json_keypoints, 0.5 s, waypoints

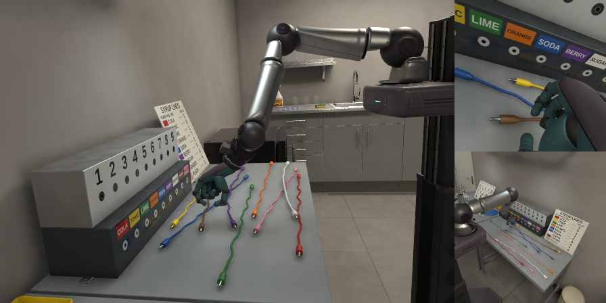R 646 162 59, 9 22 -97, 91 -41 -1, 14, tips 17 27 107, 17 68 108, 6 44 74, -10 40 66, -22 39 60. Base. Camera 526 1064 416, 7 -97 -21, -100 -5 -7
{"arm": {"points": [635.7, 135.4, 175.4, 630.9, 169.0, 59.0, 661.9, 155.1, 58.7], "thumb": [17.5, 26.7, 106.6], "index": [17.3, 67.7, 108.2], "middle": [6.0, 43.6, 74.4], "ring": [-9.8, 40.4, 66.3], "little": [-21.7, 39.2, 60.1]}, "base": [0.0, 0.0, 0.000]}

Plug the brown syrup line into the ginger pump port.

{"arm": {"points": [664.2, 142.5, 161.1, 647.5, 175.4, 45.6, 681.8, 174.7, 45.5], "thumb": [17.4, 26.0, 106.9], "index": [17.2, 67.7, 108.2], "middle": [6.0, 43.9, 74.6], "ring": [-9.8, 40.6, 66.5], "little": [-21.3, 39.9, 60.8]}}
